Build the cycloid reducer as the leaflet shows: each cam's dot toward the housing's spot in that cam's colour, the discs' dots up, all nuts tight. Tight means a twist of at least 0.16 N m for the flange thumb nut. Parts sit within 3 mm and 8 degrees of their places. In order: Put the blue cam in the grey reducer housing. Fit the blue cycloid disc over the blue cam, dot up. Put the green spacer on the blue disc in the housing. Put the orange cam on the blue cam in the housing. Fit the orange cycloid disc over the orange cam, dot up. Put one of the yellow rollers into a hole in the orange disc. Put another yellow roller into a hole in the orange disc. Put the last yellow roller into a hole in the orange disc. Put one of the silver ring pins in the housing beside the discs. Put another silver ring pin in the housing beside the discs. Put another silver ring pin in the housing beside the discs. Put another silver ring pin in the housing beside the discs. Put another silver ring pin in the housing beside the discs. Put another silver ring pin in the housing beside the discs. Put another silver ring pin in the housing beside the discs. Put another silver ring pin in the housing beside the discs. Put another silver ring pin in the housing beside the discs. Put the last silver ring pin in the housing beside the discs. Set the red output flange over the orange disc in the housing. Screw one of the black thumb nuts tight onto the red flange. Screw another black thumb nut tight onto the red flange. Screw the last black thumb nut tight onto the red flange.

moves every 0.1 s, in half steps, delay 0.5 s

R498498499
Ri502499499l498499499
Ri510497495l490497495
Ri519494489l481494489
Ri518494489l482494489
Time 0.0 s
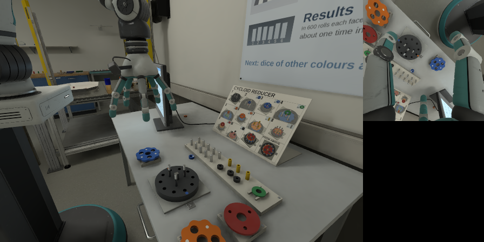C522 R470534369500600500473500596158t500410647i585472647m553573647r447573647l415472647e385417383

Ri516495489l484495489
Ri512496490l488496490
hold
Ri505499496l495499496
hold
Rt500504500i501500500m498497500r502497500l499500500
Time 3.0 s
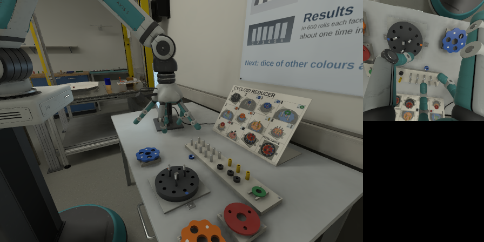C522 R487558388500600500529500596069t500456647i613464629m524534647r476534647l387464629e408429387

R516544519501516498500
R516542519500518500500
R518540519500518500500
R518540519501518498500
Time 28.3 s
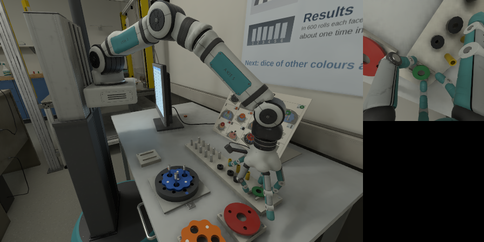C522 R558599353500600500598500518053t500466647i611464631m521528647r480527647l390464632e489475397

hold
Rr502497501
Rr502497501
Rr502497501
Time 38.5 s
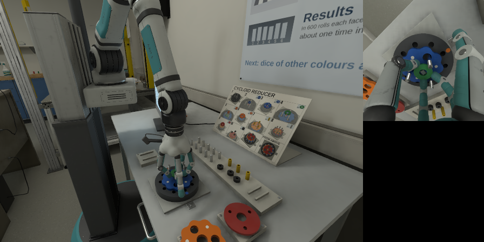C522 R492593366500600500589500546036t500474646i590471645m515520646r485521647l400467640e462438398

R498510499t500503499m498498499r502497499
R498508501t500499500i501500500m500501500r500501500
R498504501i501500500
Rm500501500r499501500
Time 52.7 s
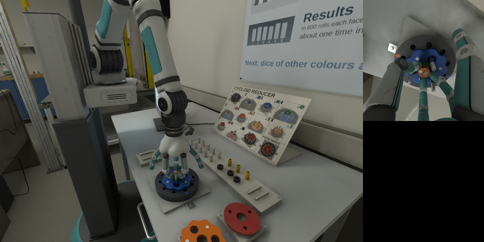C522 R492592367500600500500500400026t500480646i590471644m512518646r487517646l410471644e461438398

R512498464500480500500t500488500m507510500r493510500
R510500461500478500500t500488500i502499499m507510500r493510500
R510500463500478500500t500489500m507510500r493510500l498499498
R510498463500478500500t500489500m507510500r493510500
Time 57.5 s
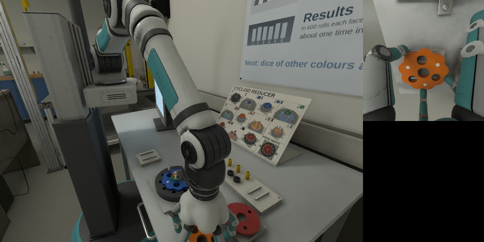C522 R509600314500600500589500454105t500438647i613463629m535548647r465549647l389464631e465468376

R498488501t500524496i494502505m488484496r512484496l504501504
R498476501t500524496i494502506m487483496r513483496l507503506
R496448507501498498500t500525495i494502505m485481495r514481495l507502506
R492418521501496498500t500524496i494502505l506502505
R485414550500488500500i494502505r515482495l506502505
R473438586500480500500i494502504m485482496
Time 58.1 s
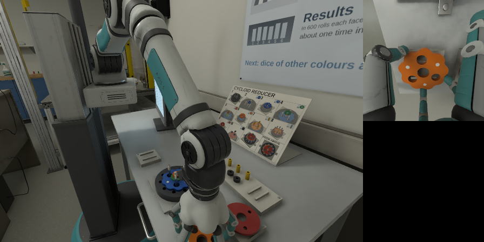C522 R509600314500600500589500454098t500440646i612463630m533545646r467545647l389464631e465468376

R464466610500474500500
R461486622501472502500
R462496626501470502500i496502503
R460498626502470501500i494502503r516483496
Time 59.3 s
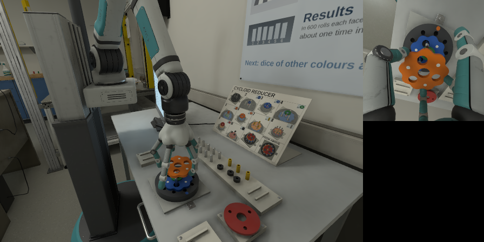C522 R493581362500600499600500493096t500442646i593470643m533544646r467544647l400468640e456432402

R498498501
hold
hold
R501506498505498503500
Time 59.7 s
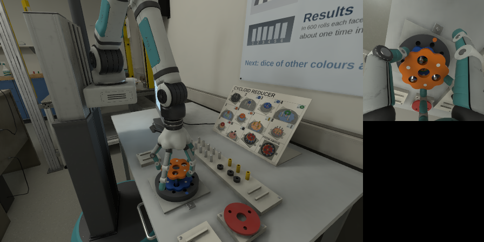C522 R492588367500600500600500496096t500442646i590471645m533544647r467544647l400468640e459435400

R503518495511496511500
R503518495510496511500
R498510501
R492502506m482483495r518484495
R492502508497500497500
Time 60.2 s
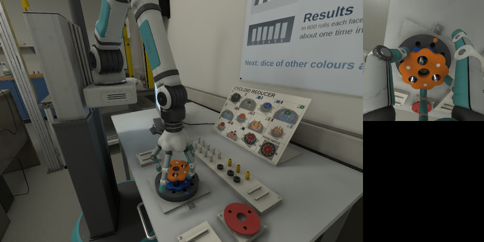C522 R492589367500600500600500496096t500442646i589471645m533545647r468544647l400468640e460436400

R494502507494500492500
R497500503490500489500
R498500501492500492500
hold
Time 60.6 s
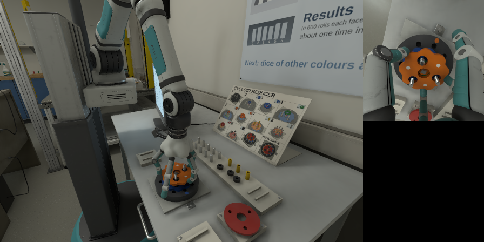C522 R493592366494600506600506498096t500442646i589471645m533545647r467544647l400468640e463440397

hold
R500504500t500516498m487488497r513488497
R499508502t500505500m496496500r504496500
Rt500499500m500501500r500501500
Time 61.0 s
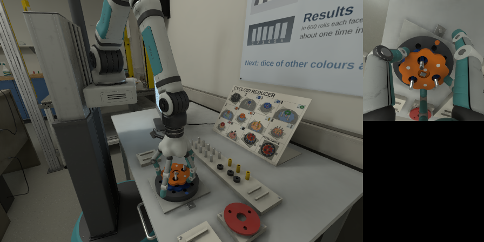C522 R492593367499600502600501498097t500442646i589471645m532545647r467545647l400468640e462439397

Rr500501500
R498500499m500501500r500501500
R498498499t500499500
R499482502t500497500m502502500r498502500
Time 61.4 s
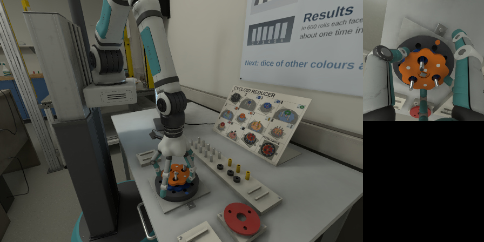C522 R492594367500600500600500498097t500442646i589471645m532545647r467545647l400468640e462439397

R499462502t500493500i509497495m505506500r495507500l495498496
R504438501i513496492l493498495
R510426501500502500500t500503500i522493484m499498500r502498500l487496489
R522446502500504500500t500509500m494492500r506492500
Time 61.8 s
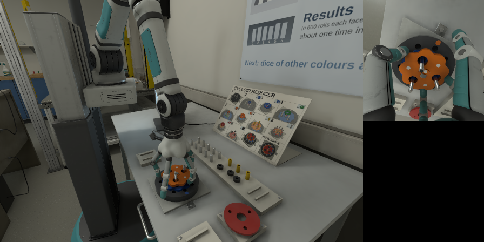C522 R492595367500600500600500498101t500440646i589471645m534547647r466547647l400468640e462439397

R532476503500506500500t500513500m493491500r507491500
R539494500500508500500t500512500m494491500r506491500
R541498501500508500500t500511500m494492500r506492500
R541500503500506500500t500511500m493491500r507491500
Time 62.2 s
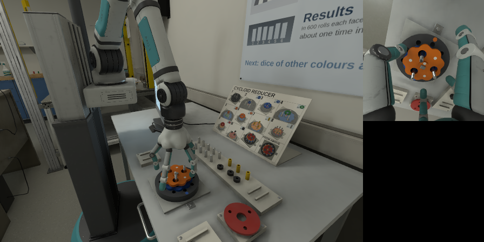C522 R493585367500600500600500498114t500434646i598468640m538552647r462552647l396466637e459434401

R539500502500506500500t500511500i501500500m493490500r507490500
R539498502500508500500t500512500m493490500r507490500
R539498502500508500500t500512500m493490500r507490500
R539498502501508498500t500511500m493490500r507490500
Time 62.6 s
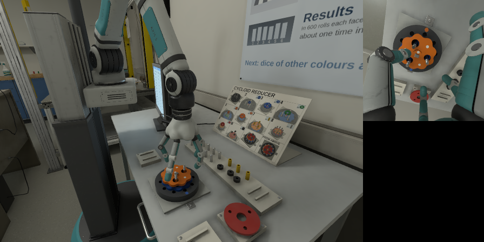C522 R500580367500600500600500493088t500448646i612464629m531542647r469542647l387463629e458431405

R539498502501508498500t500511500m493490500r507490500
R539498502500506500500t500511500m493490499r507490499
R539498502500506500500t500505498i499500501m496495498r503495498l502500501
R539498500501508498500t500501500i499500500m499499500r501499500l501500500
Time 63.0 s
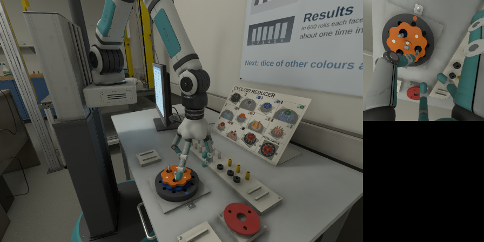C522 R509580367500600500599500487061t500462647i613463628m523531647r477531647l387463629e463434405

R539498502501508498500t500501500i499500500m498498500r502498500
R539498502500506500500t500504499i499500501m498497499r503497499l499500500
R539498502500506500500t500513494i497501503m493490495r507490495l501500502
R539498502500508500500t500501500i501500499m499499500r501499500l499500500
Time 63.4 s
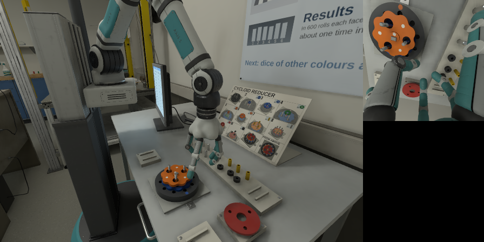C522 R518580368500600500598500482034t500475647i613463629m515520647r485520647l387463629e467437406

R539498502498508499500t500502499i499500500m499498499r501498499l502501501
R537498502499506498500t500505498i496501503m497495498r503495498l503501503
R537496502501506498500t500497501i502500499m501502501r499502501l499500499
R537498502500508500500t500501500i499500501m499499500r501499500l501500501
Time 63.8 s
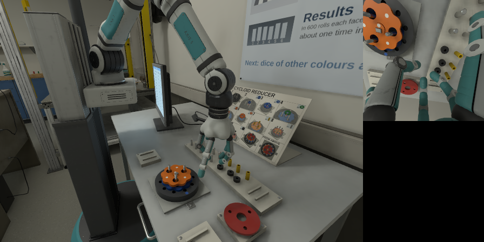C522 R527580368500600500597500476027t500478646i612463629m513518646r487518646l387463629e471440406

R539498502500508500500t500493504i503499497m504505503r496505503l499499498
R539498502501506498500l498499498
R539496502501506498500
R537498502500508500500t500499501m501502501
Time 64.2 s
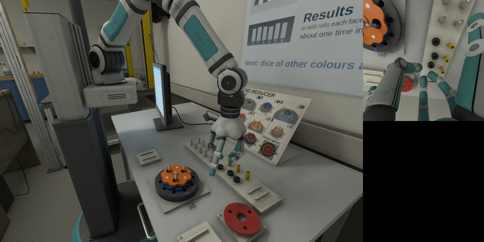C522 R536580368500600500596500471015t500485643i609464632m509513644r491513644l389464631e475444406

R537500502500508500500
R535516501498506499500
R532530503498506499500
R522536502501504498500
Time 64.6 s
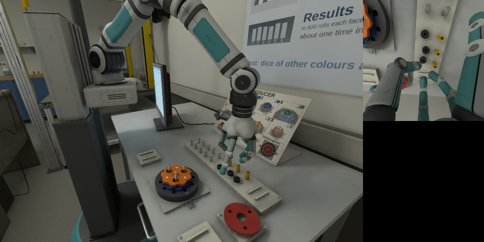C522 R545580368500600500594500466025t500479646i612464630m512516646r488516646l390464632e479448407

R510530501501502498500
R502516501
hold
R498498501
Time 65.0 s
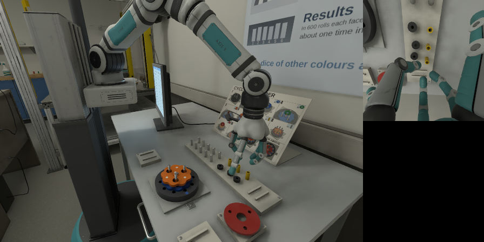C522 R554582369499600500592500461027t500479647i612463629m513517647r487517646l387463629e484454407

hold
hold
R496504501
R494512500
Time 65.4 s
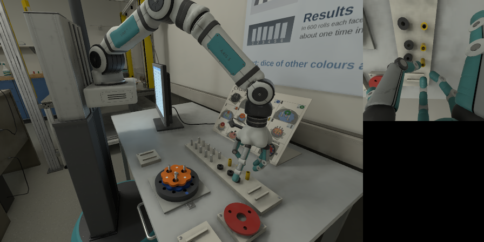C522 R557588369500600500591500459027t500479647i612463629m513517647r487517646l387463629e487460406

R496526501
R498534501t500502500m499498500r501499500
R498528501t500505500m497496500r503497500
R498516501t500505500
Rt500505500m497496500r503496500
Rt500505500m497496500r503496500
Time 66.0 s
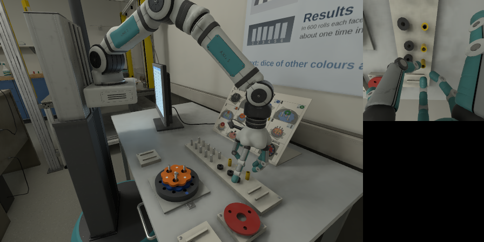C522 R556590369500600500591500459027t500479647i612463629m513517647r487517646l387463629e488462405

Rt500505500m497496500r503496500
Rt500505500m497495500r503496500
R498496499t500501500m496495500
R498486499t500506496i499500501m496495496r503495497l501501501
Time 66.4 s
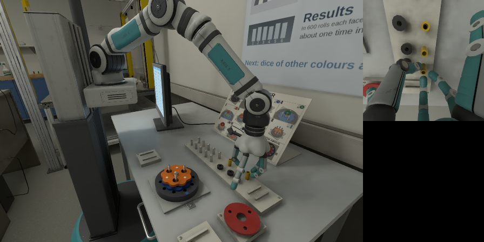C522 R556596369500600500591500459020t500482647i612463629m511515647r489515647l387463629e489465405

R498468501t500513492i497501503m493491493r506491493l504502504
R489438501i495502505l507503507
R477416502i494502505m495492494l508502507
R446428502i494502505l508502506
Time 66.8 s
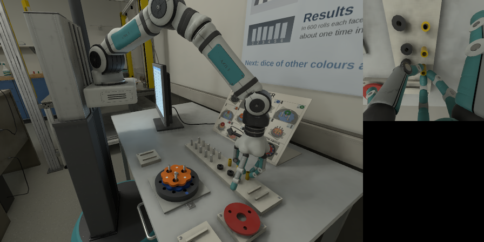C522 R556596369500600500591500459012t500487648i612463629m508511648r491512647l387463629e489465405

R410456503500502500500t500512493i494502505m495491494r507492495
R385480502t500512492i494502504r507492494l504501503
R373492503t500513492i494502504
R368498506501502502500i494502504m494490493r508491493l499500499
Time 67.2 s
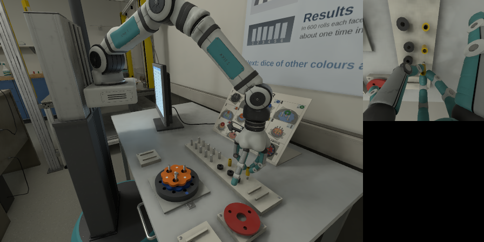C522 R555589369500600500591500459009t500488647i610464631m507510647r492510646l391465633e487460406

R368500504t500514492i494502504m494489493
R379500503499502502500t500515491i493502504m493488492r509490492
R396498503i493502504l503501501
R429498504i494502503l504501503
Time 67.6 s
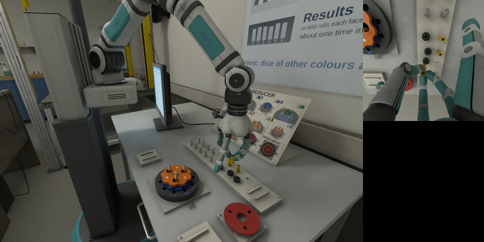C522 R538578369501600500591499458009t500488646i603466637m507510646r492510646l401468641e475444407

R462498502i495502503l505502503
R487498501
Ri498501501l500500499
R499500502l501500500
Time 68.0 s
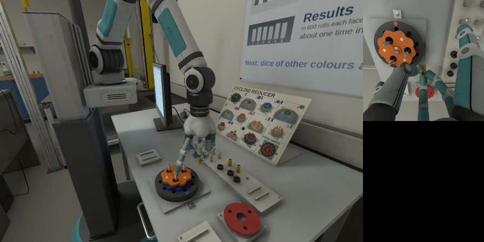C522 R509579369501600500590499457008t500489646i596469641m507510646r492510646l401468640e463433407

Rl502501501
Rl505501502
R498504501
R498510501
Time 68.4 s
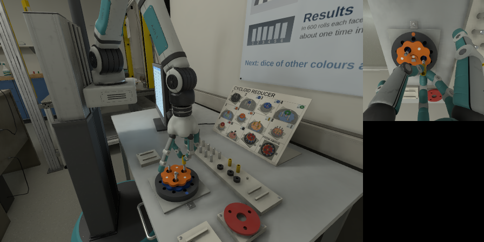C522 R499578370500600500590500457008t500489646i590471645m507510646r492510646l406469643e458430407

R498512499
R500510500
R499506502
hold
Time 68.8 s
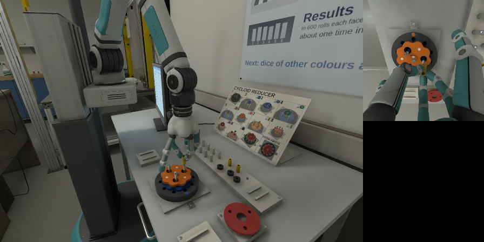C522 R499579370500600500590500457008t500489646i589471645m507510646r492510646l410470644e458430407

hold
R498506499
R498518499
R500534500
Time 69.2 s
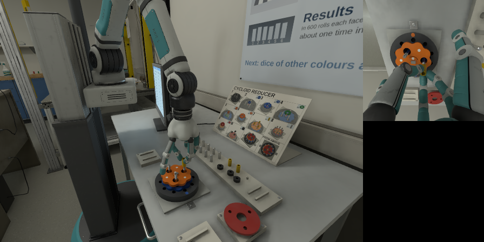C522 R499581370500600500590500457008t500489646i589471645m507510646r492510646l410470645e459432406

R499544502
R499538502
R498524501
hold
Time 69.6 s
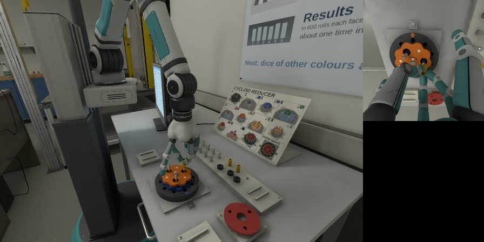C522 R499583370500600500590500457008t500489646i589471645m507510646r492510646l410470645e460432405

R498500499
hold
hold
Rt500512493m495491494r506492495
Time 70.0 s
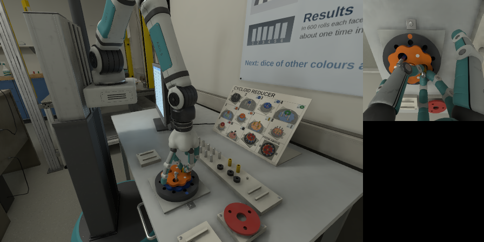C522 R499591370500600500590500457008t500489646i589471645m507510646r492510646l410470645e464437401

Rt500504498m498497498r502497498
Rt500499500m500501500r500501500
hold
Rt500499500m500501500r500501500
Rm501500500r499500500
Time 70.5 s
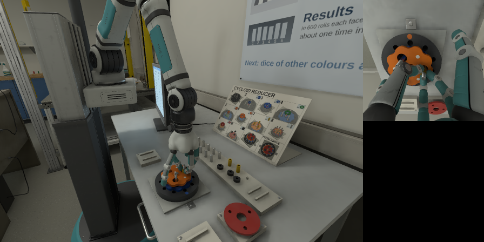C522 R499592370500600500590500457008t500489646i589471645m507510646r493510646l410470645e465438401

Rt500497499m502502499r498502499
R499500502t500492499i508497496m505506499r496505499l492498496
Rt500492500i513496492m505507500r496505500l487496493
Rt500495501i513496492m503505501r497504501l487496492
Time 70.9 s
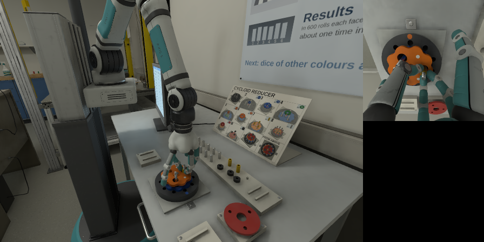C522 R499592370500600500590500457012t500487647i589471645m508511647r492512646l410470645e465438401

Ri513496491m501502501l487496491
Ri510497493l488496491
Ri508497494
Rt500499500i507498495l495498495
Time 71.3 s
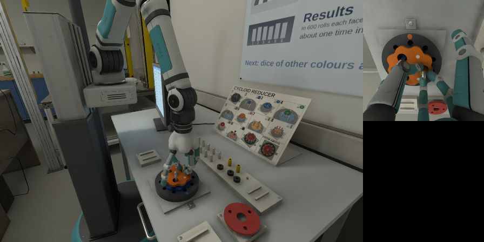C522 R499592370500600500590500457016t500484646i590471645m510513646r490513646l409470644e465438401

R498496499t500498500
R498484499i503499497l499500499
R498468501t500499500
R501448502
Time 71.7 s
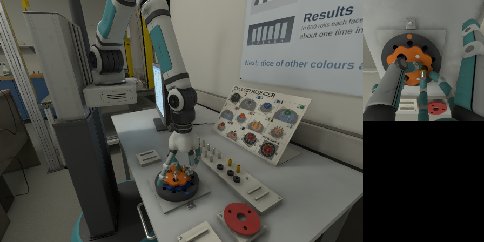C522 R499592370500600500590500457026t500480646i606466635m513517647r488517646l393465634e465438401

R508438502t500501500
R533456507
R565482511
R597496516
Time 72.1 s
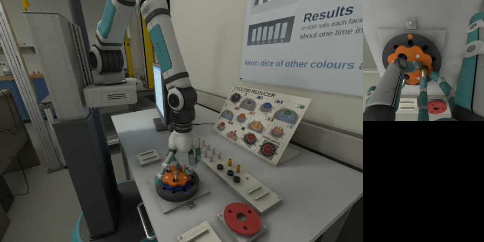C522 R499591370500600500590500457027t500478647i612464630m513517647r488517646l388463630e464438401

R619498520
R627498522501498498500
R626502524
R618520522
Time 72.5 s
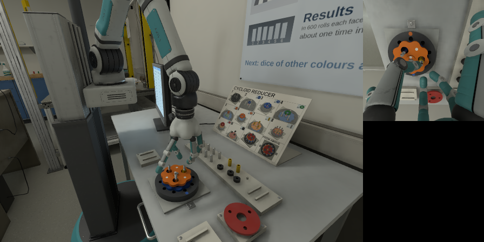C522 R503580370500600500590500457027t500478647i613464629m513517647r487517646l388463629e460432407

R603538517
R567538512
R531528506501498498500
R510512501
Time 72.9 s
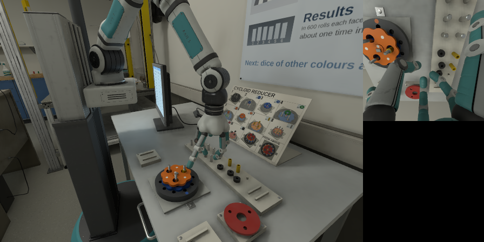C522 R527579374500600500591500458027t500479646i613463629m513517647r487517646l388463629e472439409

hold
hold
R498498501
R498500501
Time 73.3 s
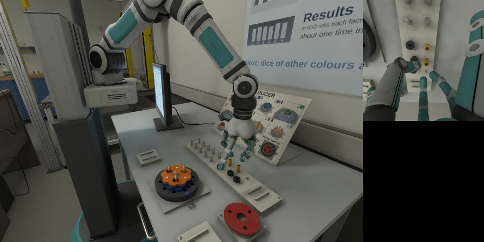C522 R550586379499600500591501458027t500479646i613463629m513518647r487517646l388463629e484452411

R496504501
R496512501
R496524499
R498534499t500502500m499498500r501499500
R498530501t500505500m497496500r503496500
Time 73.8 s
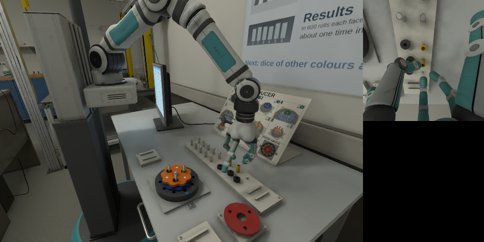C522 R551588379500600500591500459027t500479646i613463629m513518647r487517646l388463629e485454410

R498516501m497496500
R498504501t500505500m497495500r503496500
Rt500505500m497495500r503496500
Rt500505500m497495500r503496500
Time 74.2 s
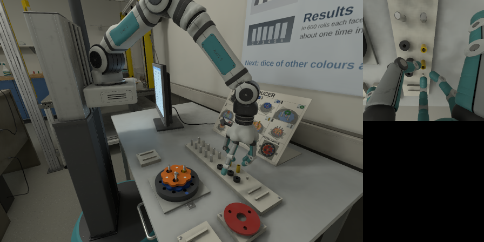C522 R551591379500600500591500459027t500479646i613463629m513518647r487517646l388463629e486456410

Rt500505500m496495500r503496500
R498496499t500501499m498499499r501499499
R498482499t500507496i498501502m496495496r504495496l502501502
R496462501t500513492i496501504m493490492r507491493l506502505
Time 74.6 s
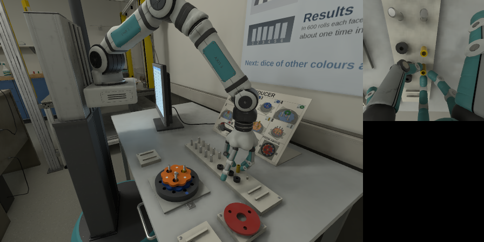C522 R551596379500600500591500459017t500484647i613463629m510514647r490514647l388463629e488459409

R485428500500492500500t500512493i494502505m494491493
R468406497500478500500i494502505m494492494l506502505
R430416491500452500500t500511493i494502505m494491494l506502505
R393444488500428500500t500512492i494502505m493490493r507491493l506502505
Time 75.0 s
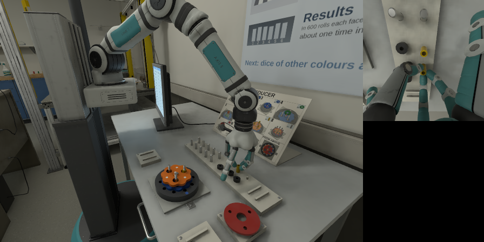C522 R551596379500600500591500459011t500487648i613463629m508511648r492511648l388463629e488459409

R379472486499418502500t500514491i494502504m493489492r508489492l506502504
R379490486499418502500i494502504m492488492l506502504
R381500487499418502500i494502504l507502504
R384500485499418502500i493502504m493488492l507502504
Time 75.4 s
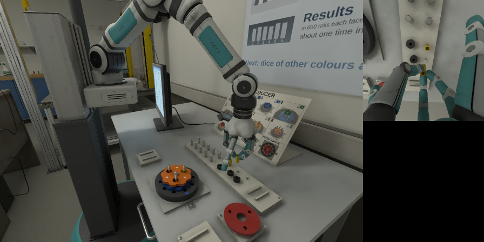C522 R548582378500600500594500466009t500488646i607465634m507510646r492510646l393465634e481448411

R386500486499420502500i493502504l507502504
R387500488500422500500
R392504487500426500500i495502503l504501502
R422512491498446501500
